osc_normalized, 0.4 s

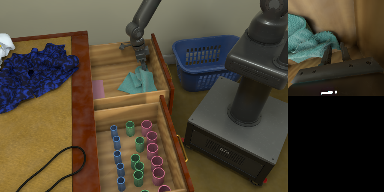R 545 245 28, -15 -13 -98, 63 -78 1, 30. Camera -87 1171 977, 39 -57 -73, -83 -56 0

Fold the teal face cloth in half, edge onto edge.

[-0.058, 0.183, 0.320, 0.072, -0.081, 0.006, 0.46]
